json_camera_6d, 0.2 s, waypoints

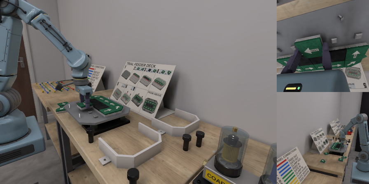R -267 50 685, -3 96 26, -65 -22 73, 54. Base. Camera 315, 2 -97 -26
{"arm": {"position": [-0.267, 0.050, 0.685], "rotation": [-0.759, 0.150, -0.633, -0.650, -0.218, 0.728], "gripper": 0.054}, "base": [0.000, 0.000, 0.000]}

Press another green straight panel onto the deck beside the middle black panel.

{"arm": {"position": [-0.267, 0.062, 0.689], "rotation": [-0.760, 0.151, -0.632, -0.650, -0.216, 0.729], "gripper": 0.045}, "base": [0.000, 0.000, 0.000]}
